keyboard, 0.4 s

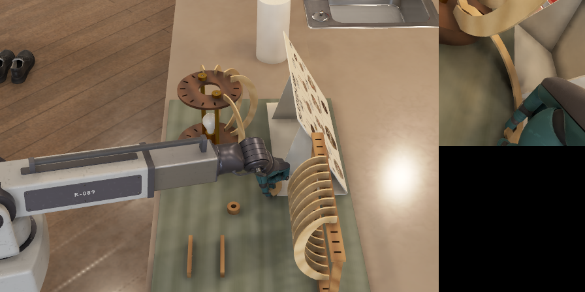R 121 1287 1330, 11 99 -8, 40 3 91, 0, tips 15 33 122, 16 62 122, 7 32 74, -8 28 67, -17 31 59. Base. Camera 2233, -1 65 76, 100 1 0

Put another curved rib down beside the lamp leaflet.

> r6 w1 thumb 0 2 -1 index 1 -3 -1 middle 0 0 -4 ring 0 0 -1
